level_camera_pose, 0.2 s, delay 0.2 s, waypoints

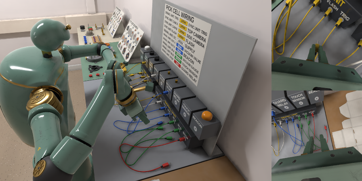R 34 485 495, 48 87 14, 29 0 -96, 22. L -51 676 991, 36 86 35, 70 0 -71, 12. Camera 742, 0 58 81, 100 0 0
R508621374548587514529500404022 L487669498536586535570500429012

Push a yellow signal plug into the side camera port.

R508621374548587515529500404022 L497653501543587527553500415000
